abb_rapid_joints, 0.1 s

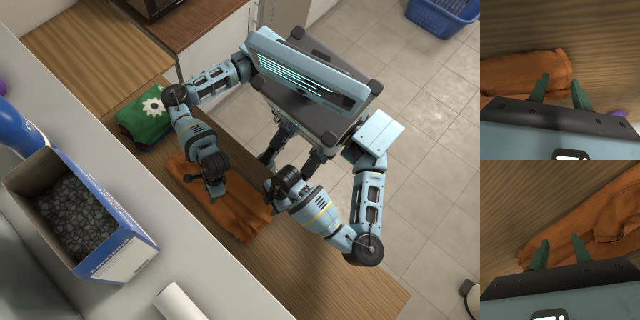R joints 110 20 -77 100 76 -99 -80, 511 -47 1007, 22 1 -98, -39 -92 -9, 43. L joints 107 39 -77 133 78 -101 70, 389 135 986, 22 1 -97, 35 93 9, 43. Torso joints 429. Base. Camera 697 253 2134, -29 -26 -92, -70 72 2
T_ROB_R: MoveAbsJ [110.0,20.0,-77.0,99.7,75.8,-99.0,-79.7], vmax, fine, tool0;
T_ROB_R: g_MoveTo 42.9;
T_ROB_L: MoveAbsJ [106.7,38.7,-76.9,133.1,78.4,-101.3,70.0], vmax, fine, tool0;
T_ROB_L: g_MoveTo 43.0;
Set_torso [429.2];
Set_base [0.0,0.0,0.0];

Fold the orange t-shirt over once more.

T_ROB_R: MoveAbsJ [111.2,15.3,-79.1,94.1,76.7,-97.3,-88.6], vmax, fine, tool0;
T_ROB_L: MoveAbsJ [105.4,38.0,-76.6,133.8,79.0,-101.8,79.1], vmax, fine, tool0;
